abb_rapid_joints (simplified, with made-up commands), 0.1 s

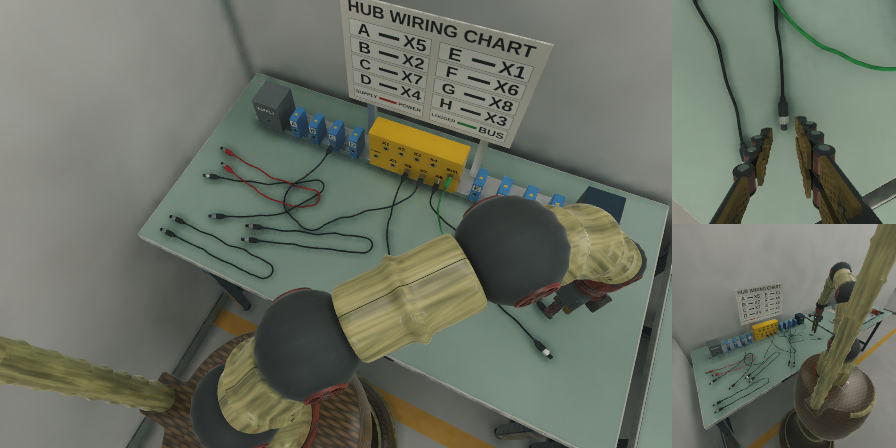R joints 43 36 31 75 0 38 82, 505 -437 919, 0 0 -100, 82 -57 0, 28. Torso joints 339. Base. Camera 76 -202 1923, 37 27 -89, 44 -89 -9
MoveAbsJ [42.7,36.1,30.9,75.2,0.4,37.6,81.6], v10, fine, tool0;
g_MoveTo 27.8;
Set_torso [339.2];
Set_base [0.0,0.0,0.0];

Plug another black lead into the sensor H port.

MoveAbsJ [41.1,37.5,31.5,74.7,0.1,36.4,83.4], v150, fine, tool0;
